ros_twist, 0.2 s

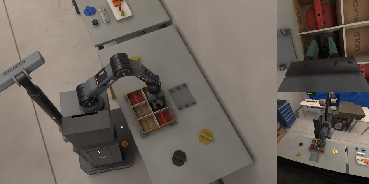R 2 -416 46, -57 -13 -81, -22 98 0, 32. Base. Camera -542 -162 1613, 38 -8 -92, -18 -98 2

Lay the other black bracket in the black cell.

twist: {linear: {x: 0.000, y: 0.001, z: 0.165}, angular: {x: 0.00, y: 0.00, z: 0.00}}
gripper: {position: 0.032}
cmd_vel: {linear: {x: 0.000, y: 0.000}, angular: {z: 0.00}}
